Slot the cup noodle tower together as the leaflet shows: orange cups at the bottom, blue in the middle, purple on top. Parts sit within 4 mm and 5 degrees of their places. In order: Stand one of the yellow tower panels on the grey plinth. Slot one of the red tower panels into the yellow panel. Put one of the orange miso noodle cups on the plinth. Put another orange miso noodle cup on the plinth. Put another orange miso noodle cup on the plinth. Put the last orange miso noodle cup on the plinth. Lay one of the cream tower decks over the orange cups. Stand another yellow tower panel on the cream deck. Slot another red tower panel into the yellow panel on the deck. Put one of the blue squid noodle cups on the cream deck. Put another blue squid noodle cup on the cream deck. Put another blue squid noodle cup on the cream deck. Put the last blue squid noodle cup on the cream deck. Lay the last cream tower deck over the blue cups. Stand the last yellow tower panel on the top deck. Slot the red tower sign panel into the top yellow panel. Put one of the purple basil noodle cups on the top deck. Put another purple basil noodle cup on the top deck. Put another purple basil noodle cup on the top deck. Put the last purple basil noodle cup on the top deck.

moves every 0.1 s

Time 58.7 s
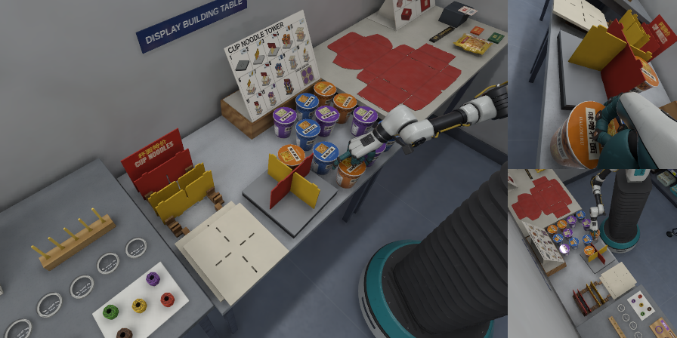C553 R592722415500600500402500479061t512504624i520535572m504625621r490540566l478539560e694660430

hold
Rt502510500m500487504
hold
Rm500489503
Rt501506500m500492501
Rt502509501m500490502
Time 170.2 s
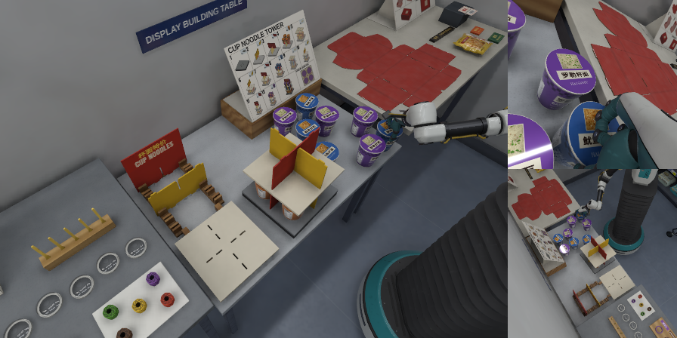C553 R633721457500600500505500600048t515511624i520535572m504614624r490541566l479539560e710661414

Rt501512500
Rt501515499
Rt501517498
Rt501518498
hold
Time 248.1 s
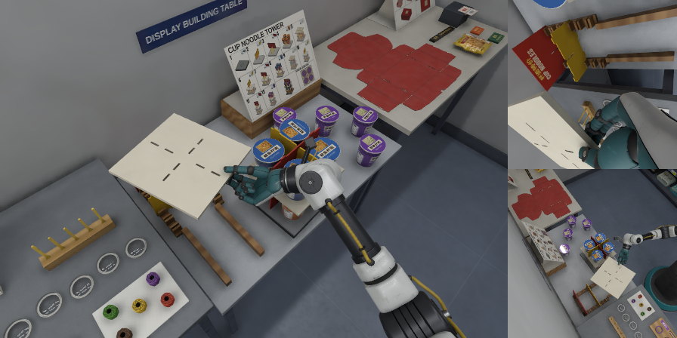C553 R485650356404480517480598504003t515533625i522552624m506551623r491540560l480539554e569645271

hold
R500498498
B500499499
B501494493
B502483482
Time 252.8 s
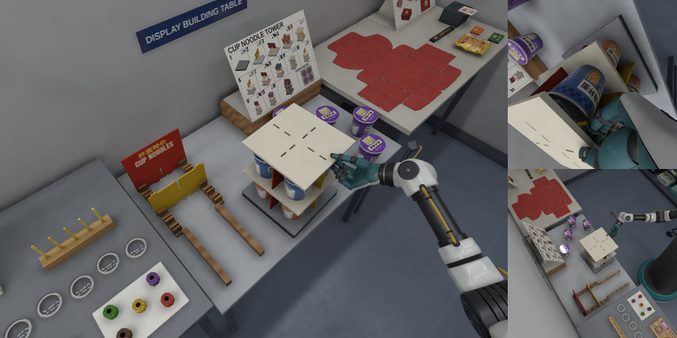C553 R557674385411487544492599512003t516533625i522552624m506551623r491540560l480539554e610650278

R499502498500500501500
R499502498
R500502498
R499502498
R499502498
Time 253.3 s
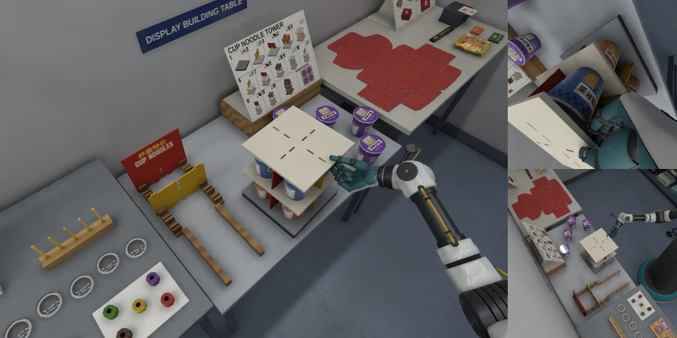C553 R557676385411486544491599512003t516533625i522552624m506551623r491540560l480539554e609650278

R499501498
R498500499
hold
hold
hold
R500498498t501513496i499495498m500497498l500499500
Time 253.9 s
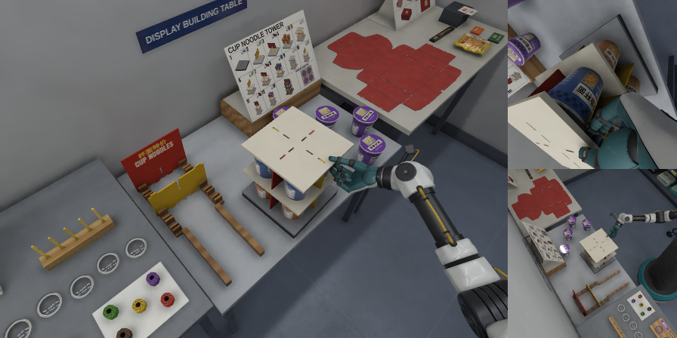C553 R557677385411486544491599512003t516533625i522552624m506551623r491540560l480539554e609650278

R501497497t500501500i500500501m500499500l500500501
R501496497t500498500i500502500m500502500l500501500
R502495496t500496499i500504499m500504500
R508495490t500492499i501513500m500513501r500500502l500500501
R515496484501500499500t500491500i501516501m500517502
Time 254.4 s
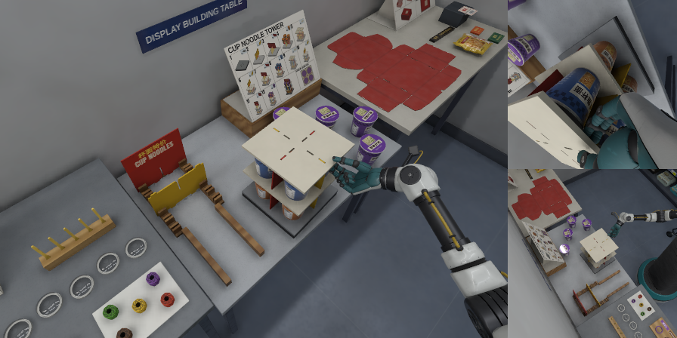C553 R559676383411486544491599512015t516527624i522558624m507557623r490540561l479539554e612651276

R521493478502499497500t500495500r500500502l500500502
R522489477505497496500t500499500r500500502l500500502
R517484482508494493500t500501500r500500502
R510481489511491489500m500500501r500500502l500500502
R506479492512491488500r500500502
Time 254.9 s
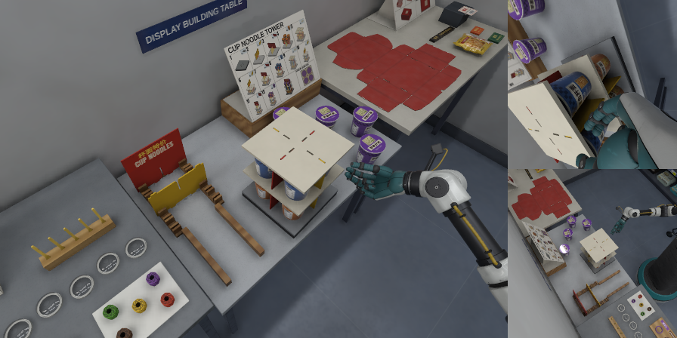C553 R569669373406494534503597526032t516523624i523570625m507570625r491540564l479539558e627650269

R506479492512491488500l500500502
R507479492511491488500
R508478492512491488500
R507478492512491488500
R507478492512491488500
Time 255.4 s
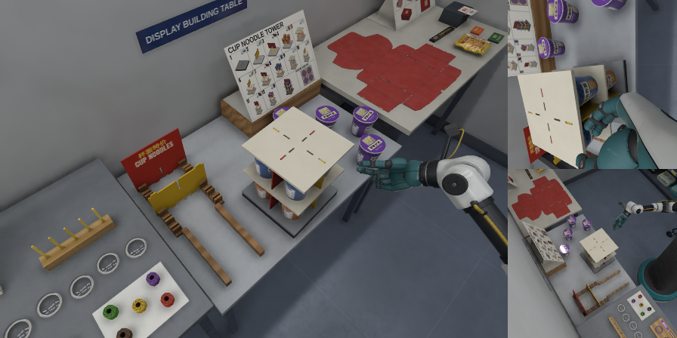C553 R572660369402509520517587545031t516523625i523570625m507570626r491540565l478539559e636645268

R506479492512491488500
R506479492512491488500
R506479492511492488500
R506480492510493489500
R504484493508494492500
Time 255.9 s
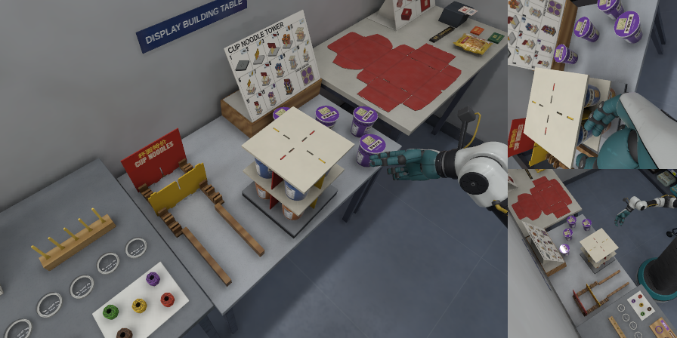C553 R576649365405529508527569567031t516523625i523570625m507570626r491540565l478539559e644638268

R502489495506495494500
R500494497
hold
hold
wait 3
R500499500
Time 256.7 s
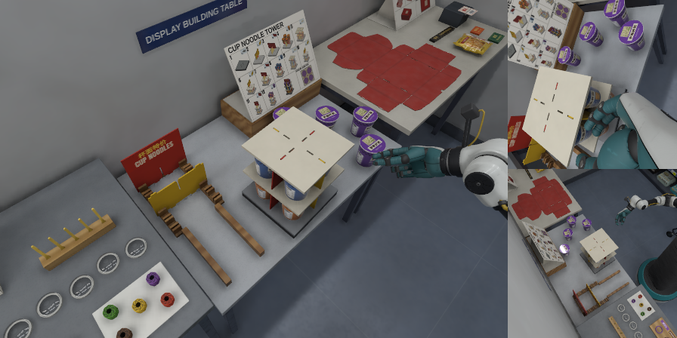C553 R577648364406532506527566570031t516523625i523570625m507570626r491540565l478539559e646635268

hold
hold
hold
B502502501
B507507505
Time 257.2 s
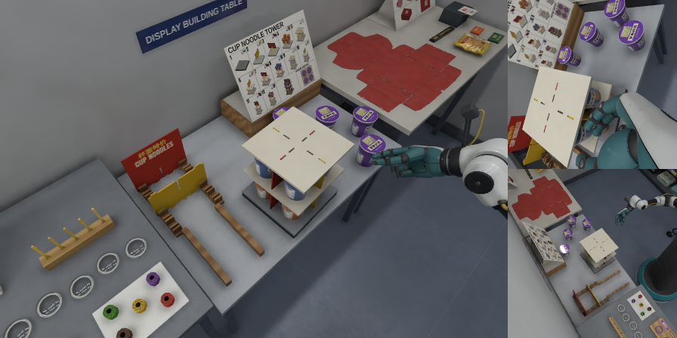C553 R576648364405532506526566571031t516523625i523570625m507570626r491540565l478539559e645635269

B515516510
R494499501 B522524515
B529531520
B535538524
B538543526
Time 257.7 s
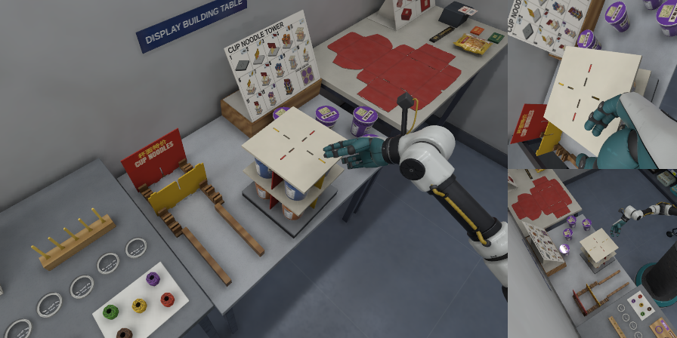C553 R542648371405532499521566572031t516523625i523570625m507570626r491540565l478539559e621636279

B542547529
B543548531
B543549531
B542548530
B541545528
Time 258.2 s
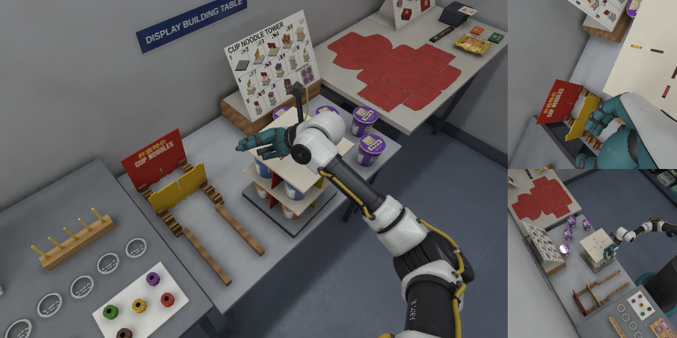C553 R488648376406532488513566574031t516523625i523570625m507570626r491540565l478539559e578636294

B537540525
B531535522
B526528518
B518520513
B511512508
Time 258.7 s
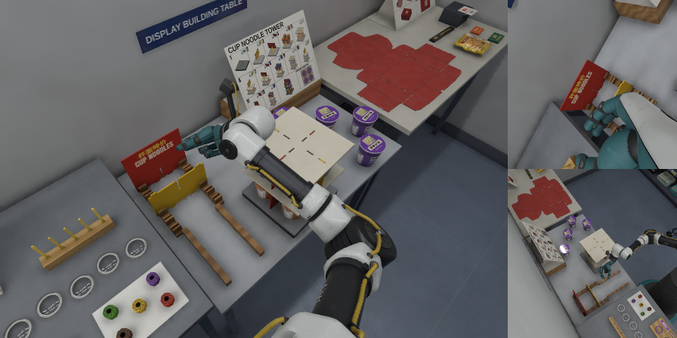C553 R455648376407532481508566575031t516523625i523570625m507570626r491540565l478539559e549635301

hold
hold
hold
hold
hold
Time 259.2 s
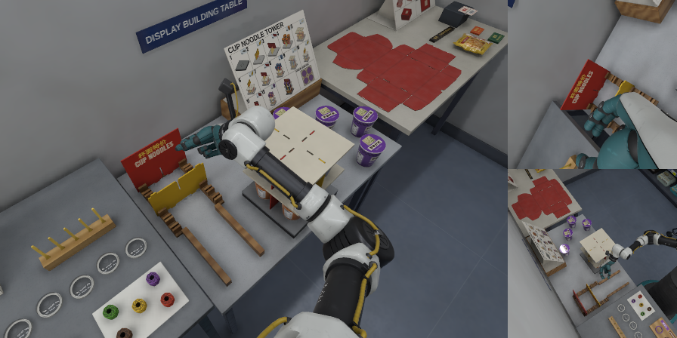C553 R456648376407532481508566575031t516523625i523570625m507570626r491540565l478539559e546635302

hold
hold
hold
hold
R498503500503498498500t499506500i501496500m500494500
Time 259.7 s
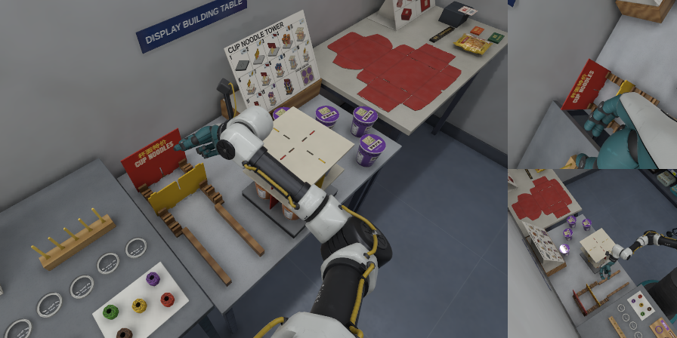C553 R455648376407532481508566575031t516523625i523570625m507570626r491540565l478539559e546636302

R495508501507496496500
R491512502511494494500t500505500i500495500m500495500
R490514504513492492500t500501500i499500500
R490516505514492491500t501507498i499497499m499496498r499501500
R491517504514492491500t500502500i500497500m500499500r499501501
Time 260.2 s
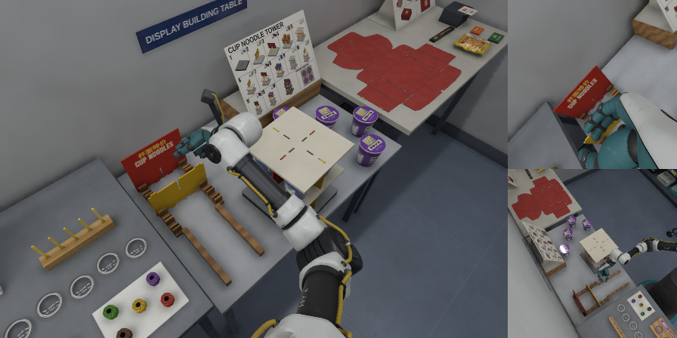C553 R451657379415549478504547588016t515532624i523564625m506561625r490540565l478539559e535644300

R491517503514492491500t500505499i500497500m500497499r500501500
R490517504515491491500t501509497i500496499m500496498r500500497l501501498
R490516504515491492500t500498500i501500500m500501500r500499500l501500500
R491517503514492492500r500500501l500500501
R491517503514492491500t499494502i500502501r500500502
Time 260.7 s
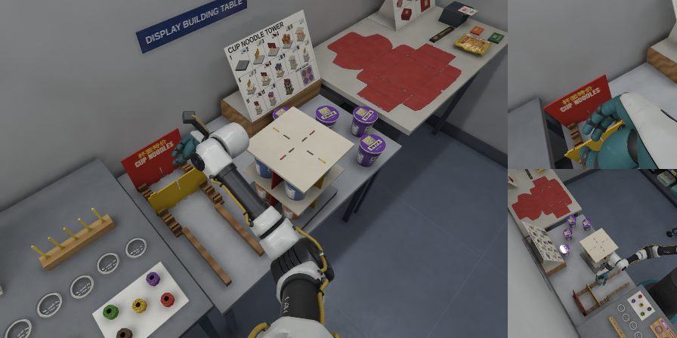C553 R447668381428567481494522597015t515532624i524562625m506562625r490540566l479539559e523651298

R491516503514492491500
R491517503515492492500
R491517503515492492500
R491517503514492491500
R491517503514492491500
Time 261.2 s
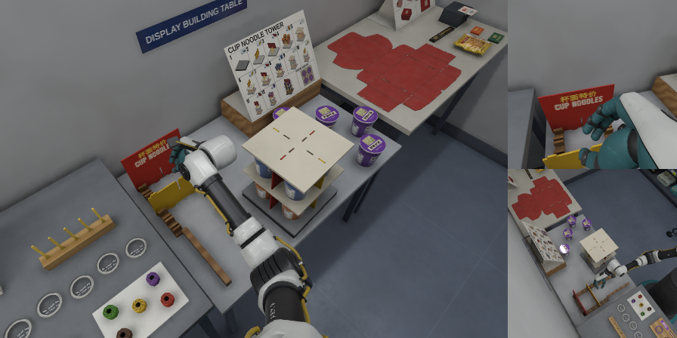C553 R442679384443582490480497598016t515531624i523563625m506562625r490540566l478539560e513656295

R491517502515492492500
R491517502515492492500
R491518502514492491500
R491517502514492491500
R491517502514492492500
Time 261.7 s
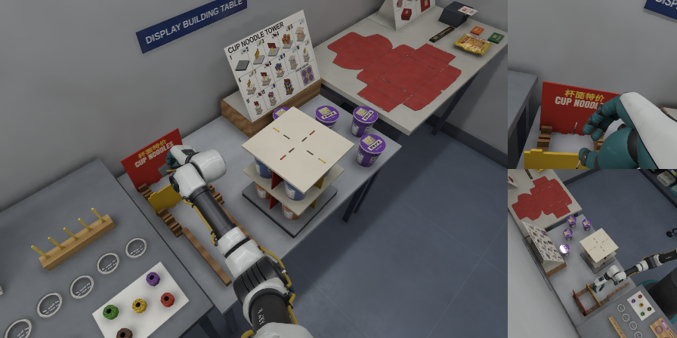C553 R438690387457590506463477590016t515531624i523563625m506562625r490540566l478539560e505658291

R491517502514491492500
R491518502515491491500
R491518502515492491500
R492518502514493492500
R493516501513493493500
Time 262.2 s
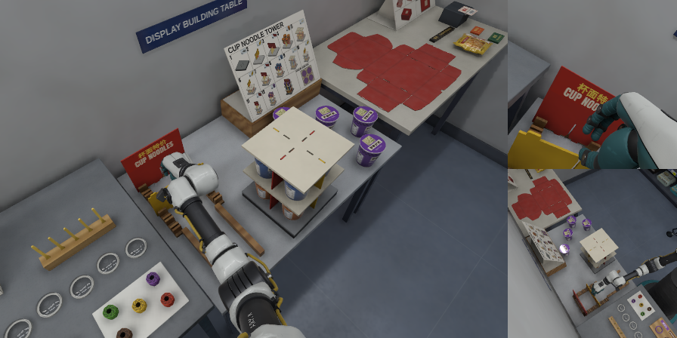C553 R434701389470592524445462574016t515531624i523563625m506562625r490540566l478539560e498659289

R494512500510494494500
R496507500507496496500
R498502500
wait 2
R500498498
hold
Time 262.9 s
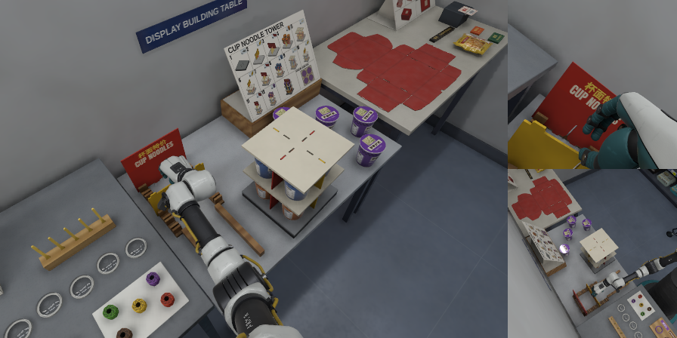C553 R433704390473591530439459568016t515531624i523563625m506562625r490540566l478539560e495659288

hold
hold
R499498498
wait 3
R500506499
R499514500
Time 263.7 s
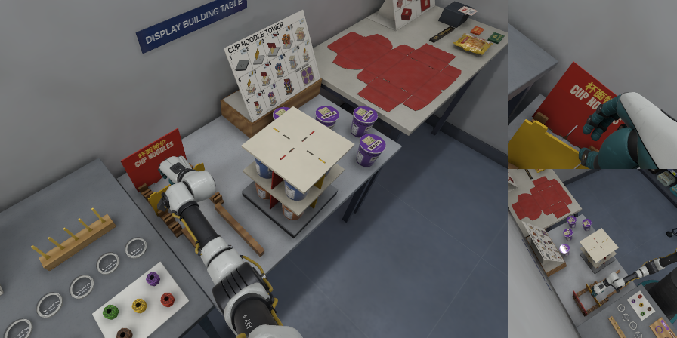C553 R432705390473591531439459568016t515531624i523563625m506562625r490540566l478539560e495659288

R498518500
R498517501
R499515500
R499510500
R500505499
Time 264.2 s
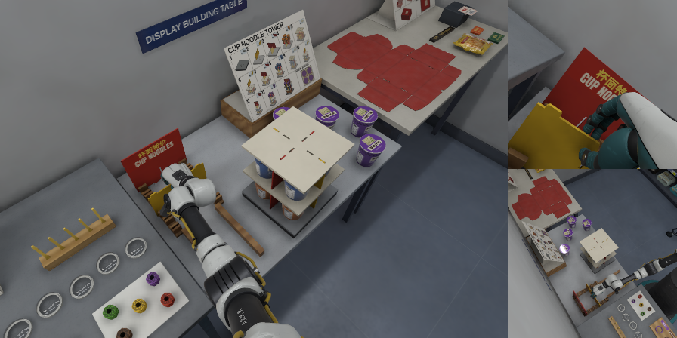C553 R432714391473591530439459568016t515531624i523563625m506562625r490540566l478539560e491656291

R500500499
hold
hold
R500498499t500505500i500495500m500496500
R499499500500499500500
R499498500t500505500i500494500m500495500
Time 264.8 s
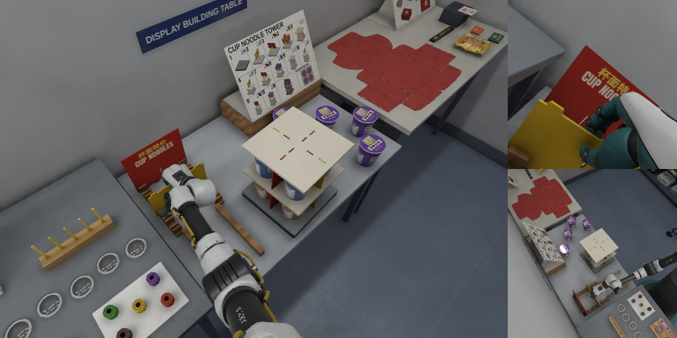C553 R431716391472591530439459568010t515534624i524559626m506559625r490540566l478539560e490656292

Rt500504500i500494500m500495500
Rt500504500i500494500m500495500
R500496498i500494500m500495500
R500489498t500504499i499497499m500499499
R500479498500500499500t501511496i498495497m499497498r500500498l501500498
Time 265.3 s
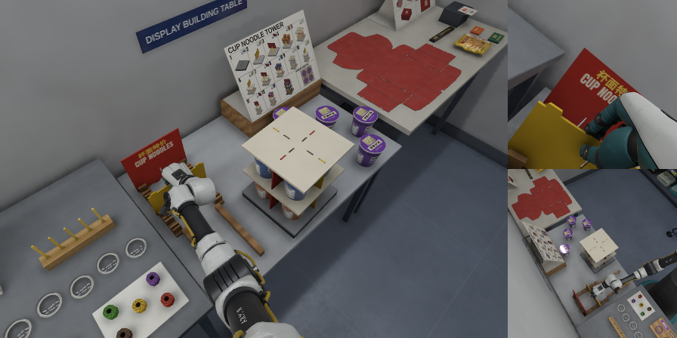C553 R431713391473591530438459568003t515535625i524554627m506553625r490540566l478539560e491656292

R502469497497500496500t502519493i498492496m499495497r500500497
R504463495494500494500t502520492m499494497r500500497l501500497
R509460498493503494500t502518493i499492496m500492496r500500497
R512457503494506495500i498492497r500500497l501500497
R516455510496509496500r500500497
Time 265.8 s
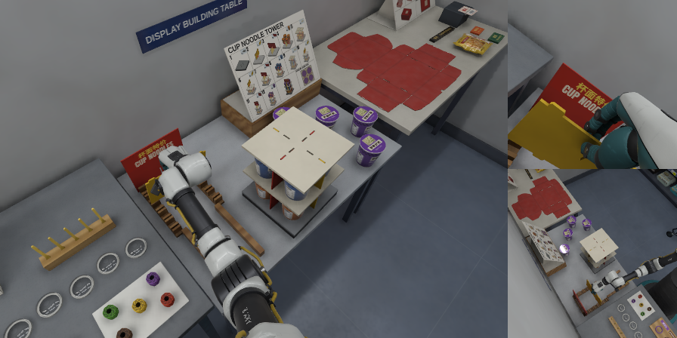C553 R435696391482596522439471574000t515539624i524552625m507553624r490540562l479539556e494657291

R519453516498512498500r500500497l500500498
R519453518499513498500r500501497l500500498
R520452518499514498500
R519453517500515499500r500501498l500501498
R521453518500515499500
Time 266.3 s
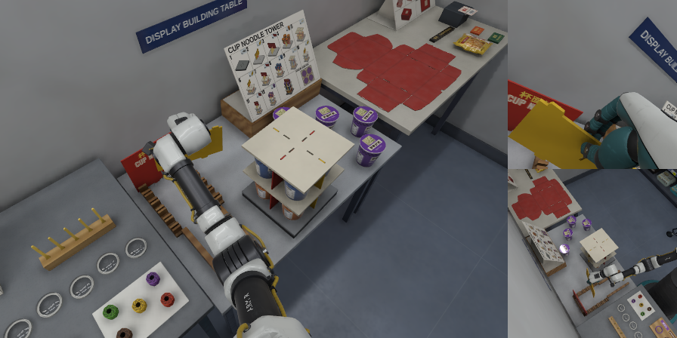C553 R447669402491597524461475589000t515539624i523553625m507553624r490541558l479540552e495651299

R524455516500515498500
R527456515500517498500r499501499l500501499
R531459514500518499500
R535462512499518499500
R539467510499518499500r500502499l500501499
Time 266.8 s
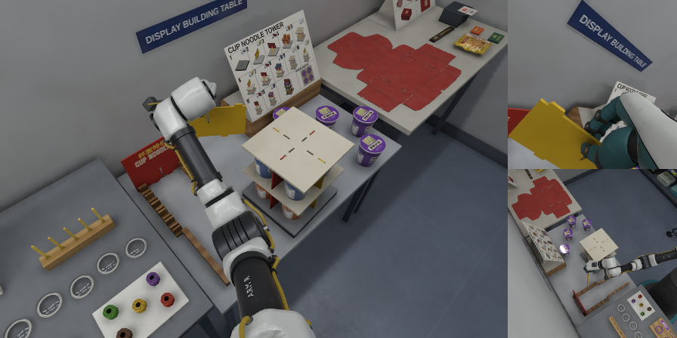C553 R462650410500597524487476596000t515539624i523553625m507553624r490542556l478541551e495641308

R542470507499518500500
R544476503499518500500
R545481500498518500500
R546486496498519501500
R547490494499519501500
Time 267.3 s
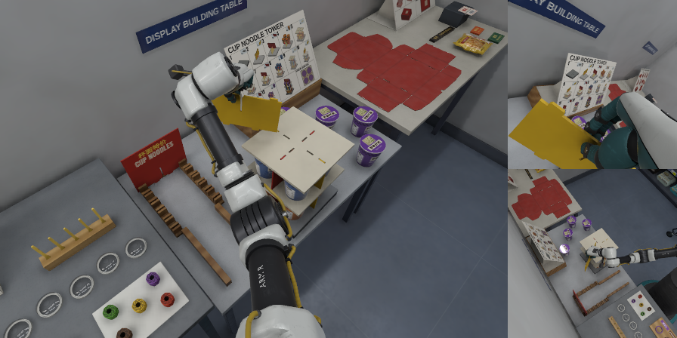C553 R487638412506598520521479596000t515539624i523553625m507553624r490543556l478542550e503636313

R548495491498518501500
R549498489498518501500
R549500487498518501500
R549502487498518501500
R547503488498518501500
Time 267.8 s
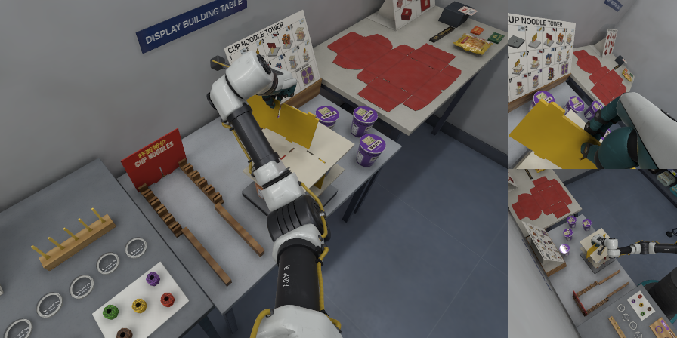C553 R516639406510599513555484582000t515539624i523553625m507553624r490543556l478542550e521634313

R543503489498516501500
R533503491499513501500
R522501494499509501500
R510500496
hold
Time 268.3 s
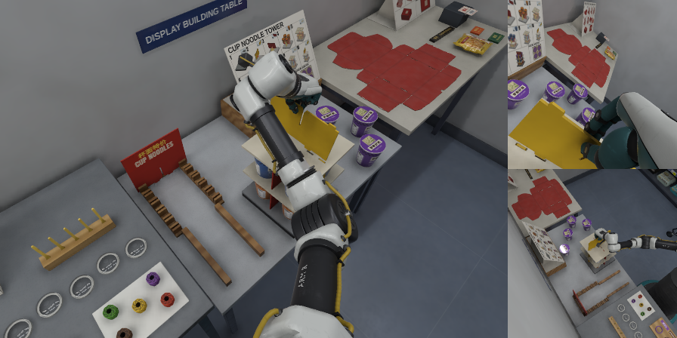C553 R529641403510599510569486571000t515539624i523553625m507553624r490543556l478542550e532631312

R499498498500500499500
hold
hold
R500501500499501498500
R500503500498501495500
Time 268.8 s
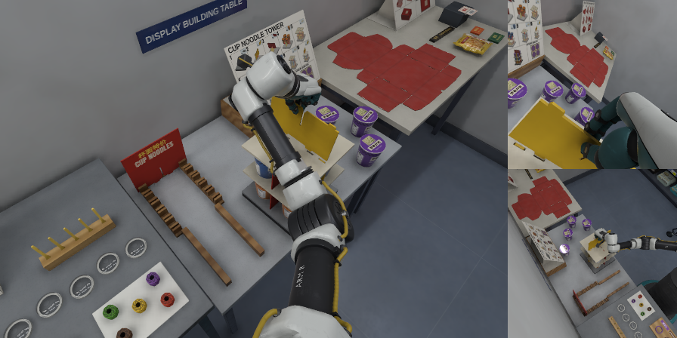C553 R530641403512599509569486571000t515539624i523553625m507553624r490543556l478542550e531632312

R499503500498500495500
R498502499499500496500
hold
R500498498500500499500
hold
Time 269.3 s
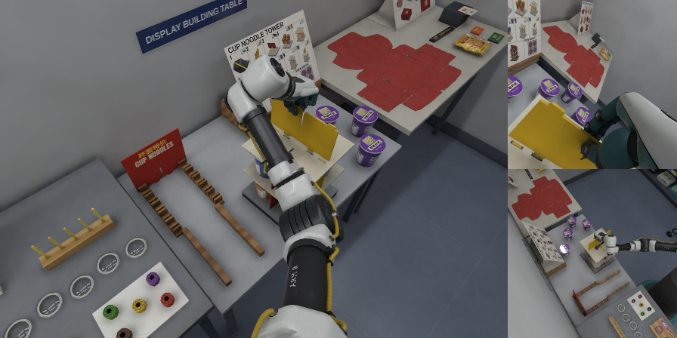C553 R530643404518598507569483571000t515539624i523553625m507553624r490543556l478542550e527633312

hold
hold
R500500498
R500502498
R500501499
R500501499
